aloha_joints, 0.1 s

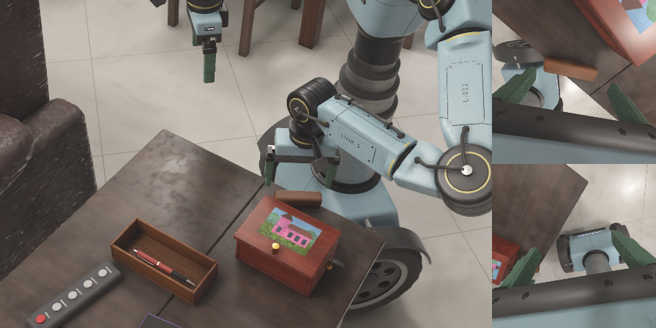R joints 78 1 -75 84 -104 103 -100, 417 65 240, 0 0 -100, 0 -100 0, 110. L joints 22 66 -51 135 55 -88 -43, 262 278 78, 0 0 -100, 97 -23 0, 110. Torso joints 151. Camera 612 1038 994, -20 -65 -73, -97 23 6
[0.376, 1.147, -0.889, 2.348, 0.963, -1.535, -0.755, 1.00, 1.362, 0.021, -1.316, 1.470, -1.809, 1.792, -1.747, 1.00, 0.151]

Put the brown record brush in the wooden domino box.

[0.348, 1.148, -0.906, 2.346, 0.928, -1.511, -0.746, 1.00, 1.362, 0.021, -1.316, 1.470, -1.809, 1.792, -1.747, 1.00, 0.151]
